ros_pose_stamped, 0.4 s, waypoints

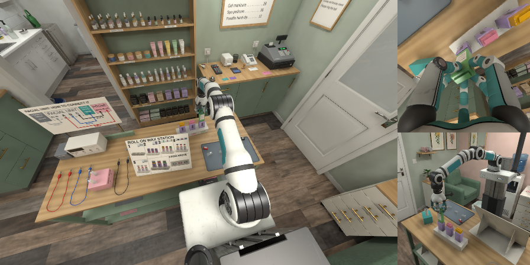R 783 -53 245, -3 0 -100, 100 6 -3, 22, tips 0 -20 145, 27 -9 147, 11 15 146, -11 16 145, -28 -9 148. Base. Head -14 53. Camera 17 168 1003, 58 -15 -80, -25 -97 0
pose: {position: {x: 0.7826, y: -0.0526, z: 0.2451}, orientation: {x: -0.684, y: -0.729, z: 0.013, w: 0.011}}
gripper: {position: 0.0224}
thumb: {thumb_x: 0.0000, thumb_y: -0.0199, thumb_z: 0.1454}
index: {index_x: 0.0275, index_y: -0.0086, index_z: 0.1474}
middle: {middle_x: 0.0107, middle_y: 0.0152, middle_z: 0.1459}
ring: {ring_x: -0.0110, ring_y: 0.0156, ring_z: 0.1451}
little: {little_x: -0.0284, little_y: -0.0086, little_z: 0.1481}
base: {forward: 0.0000, left: 0.0000, turn_left: 0.000}
head: {pan: -0.249, tilt: 0.920}

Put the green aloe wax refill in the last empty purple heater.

pose: {position: {x: 0.7823, y: -0.0524, z: 0.2400}, orientation: {x: -0.684, y: -0.729, z: 0.013, w: 0.010}}
gripper: {position: 0.0076}
thumb: {thumb_x: 0.0000, thumb_y: -0.0131, thumb_z: 0.1418}
index: {index_x: 0.0061, index_y: -0.0034, index_z: 0.1370}
middle: {middle_x: 0.0065, middle_y: 0.0033, middle_z: 0.1398}
ring: {ring_x: -0.0084, ring_y: 0.0081, ring_z: 0.1415}
little: {little_x: -0.0034, little_y: -0.0026, little_z: 0.1361}
base: {forward: 0.0001, left: -0.0001, turn_left: 0.000}
